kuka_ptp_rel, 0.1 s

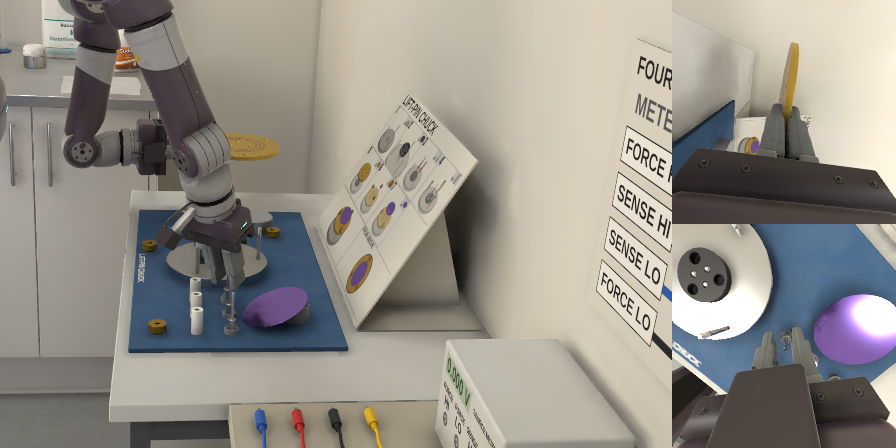R joints 0 30 57 70 58 18 -107, 487 -129 52, 21 26 -94, 80 -61 1, 22. L joints 25 41 81 69 -17 -100 -93, 467 310 118, 99 15 -1, 1 0 100, 8. Torso joints 842. Base. Camera 384 -1461 642, 18 92 -35, 98 -16 8

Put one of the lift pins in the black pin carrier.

R: PTP_REL {A1 0.00, A2 0.14, A3 -0.22, A4 0.07, A5 -0.18, A6 0.01, A7 0.17}
R: GRIP(0.0)
L: GRIP(0.0)
